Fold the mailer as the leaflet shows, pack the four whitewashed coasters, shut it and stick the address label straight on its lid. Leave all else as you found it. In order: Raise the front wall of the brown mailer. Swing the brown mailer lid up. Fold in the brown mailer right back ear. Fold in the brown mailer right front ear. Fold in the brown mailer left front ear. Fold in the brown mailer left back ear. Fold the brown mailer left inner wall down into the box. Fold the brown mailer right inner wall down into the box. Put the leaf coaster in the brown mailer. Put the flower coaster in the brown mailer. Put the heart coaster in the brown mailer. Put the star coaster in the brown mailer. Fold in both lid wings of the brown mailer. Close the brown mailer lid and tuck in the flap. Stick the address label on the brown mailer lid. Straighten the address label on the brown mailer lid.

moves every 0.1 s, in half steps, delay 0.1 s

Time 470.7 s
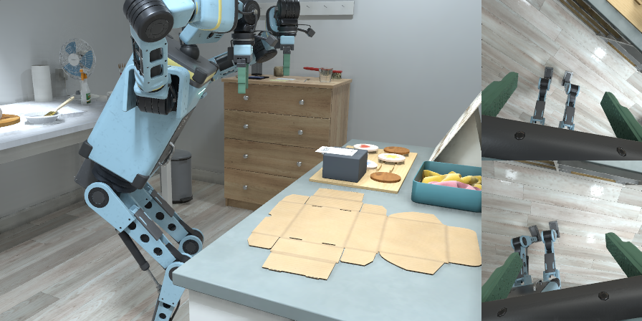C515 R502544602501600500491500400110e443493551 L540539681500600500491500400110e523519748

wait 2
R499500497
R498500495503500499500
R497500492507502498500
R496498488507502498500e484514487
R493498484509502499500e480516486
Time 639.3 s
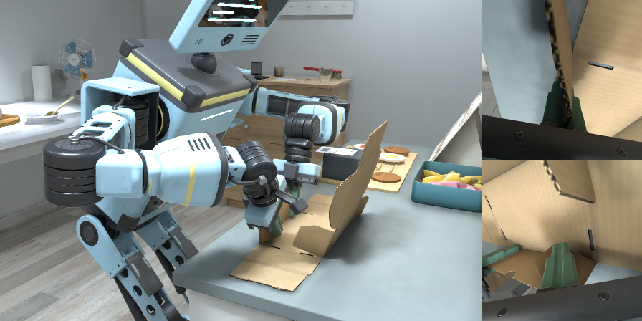C515 R520606488527582551462558428000e432556436 L529610522484594469588500453003e570563609

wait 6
R501500503
R500498506
R499498508
R499500508
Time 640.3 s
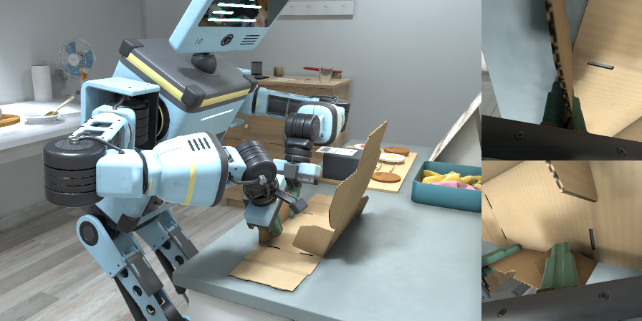C515 R520605489527582551462558428000e432556436 L529610522484594469588500453003e570563609

hold
hold
hold
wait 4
R503498486
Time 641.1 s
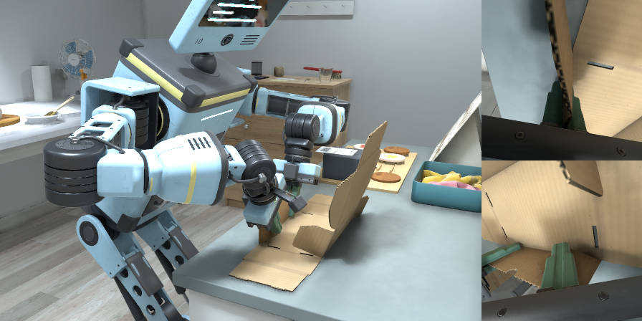C515 R520605490527582551462558428000e432556436 L529610522484594469588500453003e570563609

R506498472
R506498464
R502500462
R497500463
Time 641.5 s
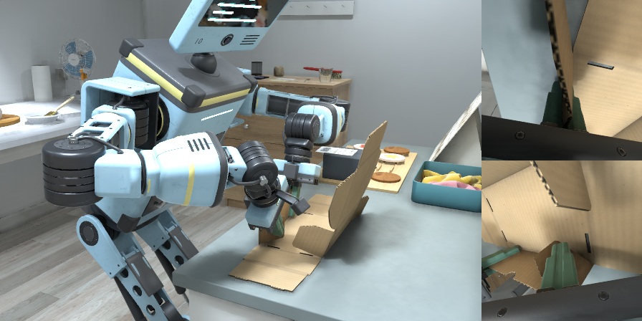C515 R520605484527582551462558428000e430556436 L529610522484594469588500453003e570563609

R491502462
R485502466
R482498469497500501500
R484474468488500508500
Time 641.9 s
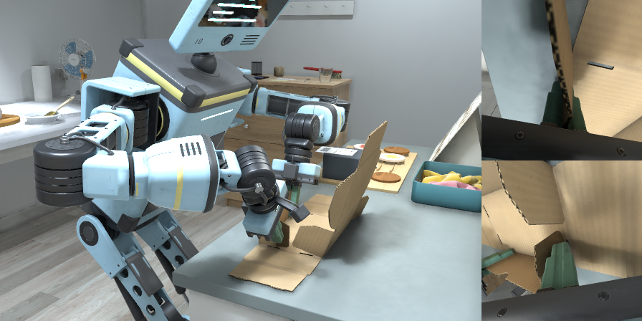C515 R518605477527582551462558428000e426556436 L529610522484594469588500453003e570563609

R490450466478500513514e507472498
R501446475476500512507
R511456487481500510507
R515462495484500509500
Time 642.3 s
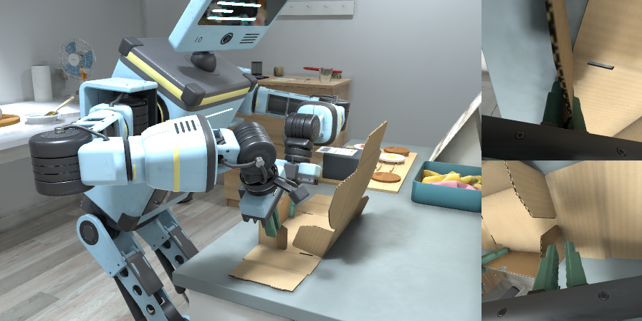C515 R517595471521590538458543421007e430551436 L529610522484594469588500453003e569563609

R516462498484500509508
R522474498481500510500
R527488496480500512509
R529494496480500512500
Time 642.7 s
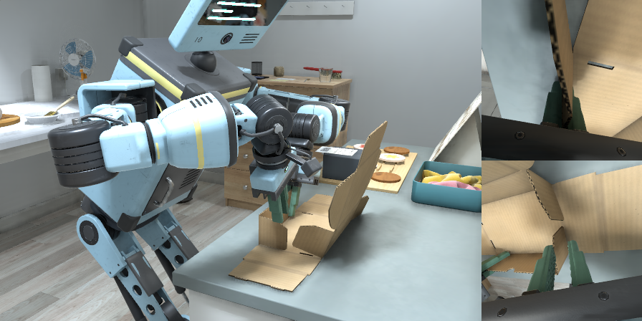C515 R521589470514596526455529416025e441548436 L528610522484594469588500453003e569563609

R529494496480500512508
R529496496479500511500e554478510
R529496496479500509509
R529496496479500509500
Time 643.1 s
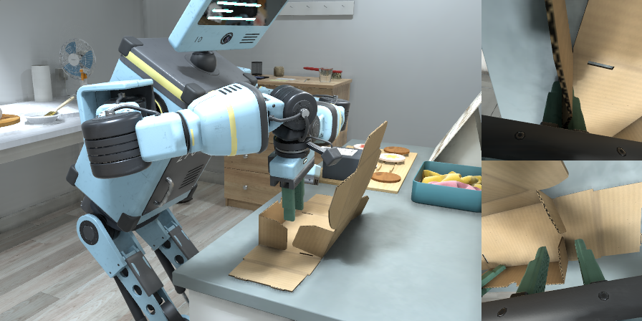C515 R527588470506599511453512412042e453543438 L528610522484594469588500453003e569562609

R527498498481500510500
R518496498489500506500
hold
hold
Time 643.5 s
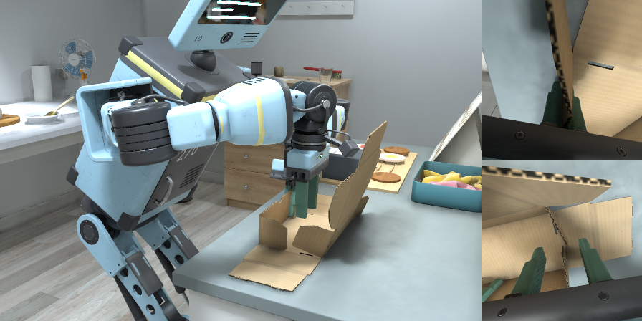C515 R532587469500600500453500412044e460542441 L528610522484594469588500453003e569562609

hold
R503520503500500500497
R506538507
R506544507500500500497
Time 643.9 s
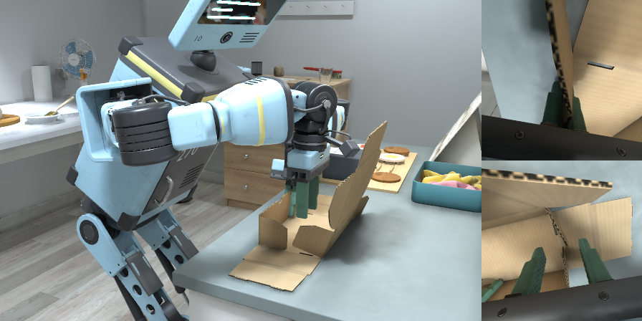C515 R532590470500600500453500412041e461543441 L528610522484594469588500453003e569562609

R505542504
R503534503501498498497
R502528501
R500526500500500500497e498500499
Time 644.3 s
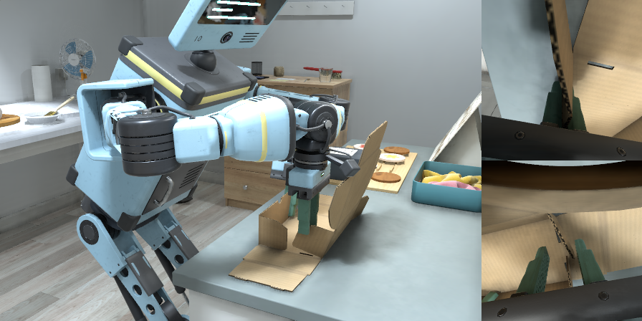C515 R533598471501600500453500412035e461547441 L528610522484594469588500453003e569562609

R500524500e500500500
R502514501500500500497e500504500
Re503504499
R504500501500500500497
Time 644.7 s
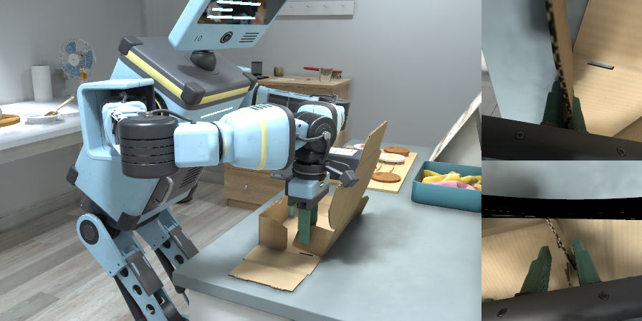C515 R533602471501600500453500412029e461547441 L528610522484594469588500453003e570563609

R501498503
R503496503500500500497
R500502504500500500500 L500506500
R501502503500500500497
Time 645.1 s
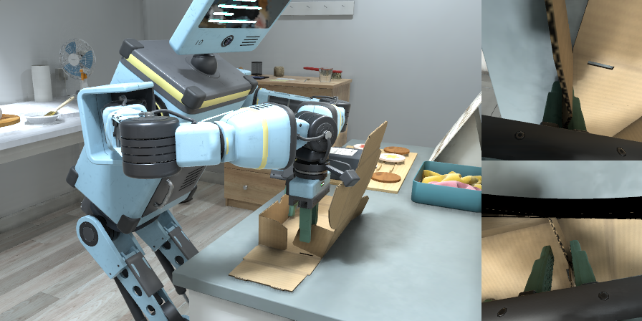C515 R534602472500600500453500412023e462547441 L528610522484594469588500453003e570563609

L500508500
R500502500500500500497
hold
R501500498500500500497
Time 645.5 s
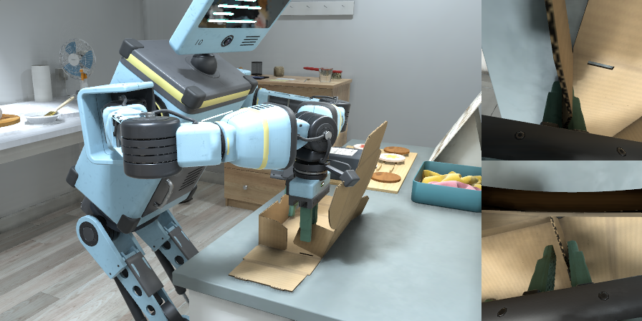C515 R534602472501600500453500412017e462547441 L528610522484594469588500453003e570563609

hold
R500500500500500500497
hold
R500500500500500500497
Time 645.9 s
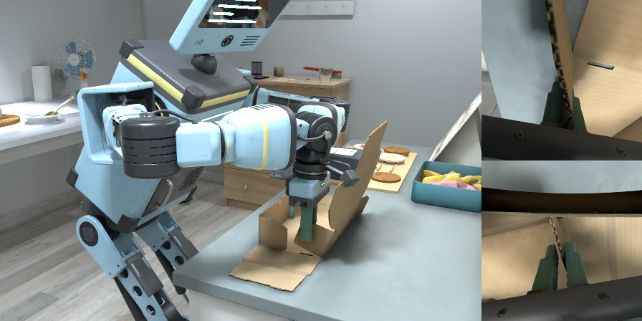C515 R533602472501600500453500412011e462547441 L528610522484594469588500453003e570563609

hold
R503500499500500500497
hold
hold
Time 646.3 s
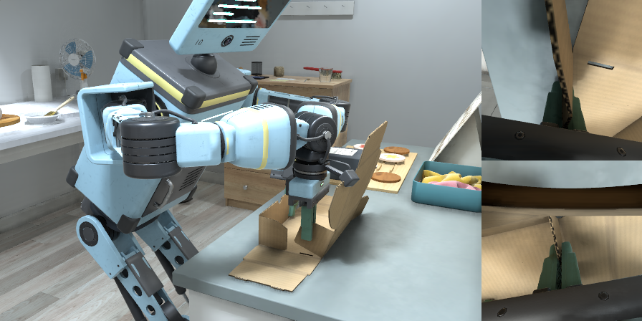C515 R534602472501600500453500412002e462547441 L529610522484594469588500453003e570563609

R498506499497500492500
R494510500492502486500
R494512500491502484500
R494512500492500482500
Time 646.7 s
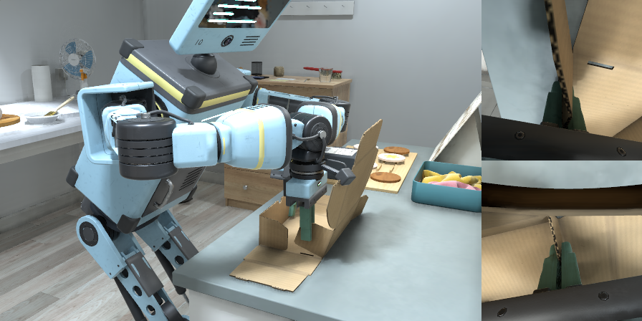C515 R533602472508600496453500412002e458548439 L529610522484594469588500453003e570563609

R493514502490500481500
R495514502490502481500
R496514500491502484500
R496514499492500486500
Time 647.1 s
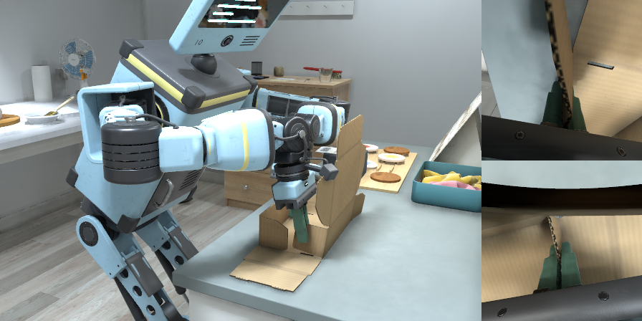C515 R532604473523597488453501412002e453549438 L529610522484594469588500453003e570563609

R496512499494500489500
R498512499497500492500
hold
hold
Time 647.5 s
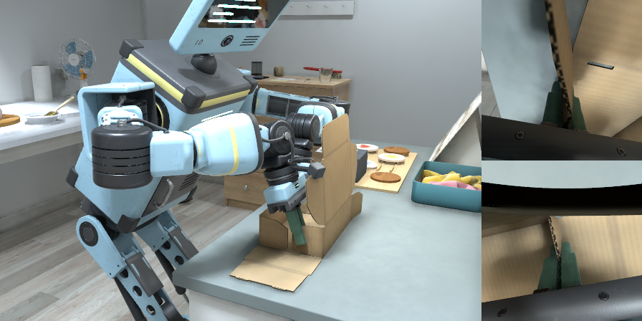C515 R531605473532594484453501412002e450550437 L529610522484594469588500453003e570563609

hold
hold
hold
R501502498500500500500
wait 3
R500500500
hold
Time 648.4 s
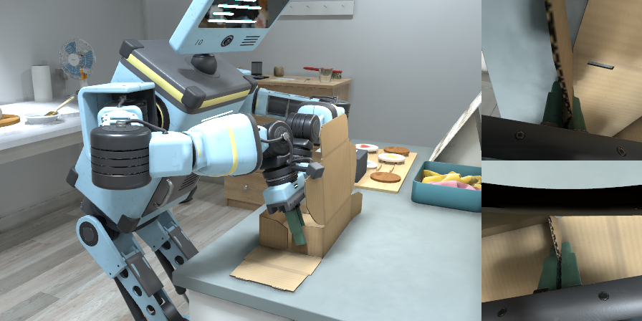C515 R531605473531594484453501412002e450550437 L529610522484594469588500453003e570563609

hold
hold
R500500500500500500515
hold
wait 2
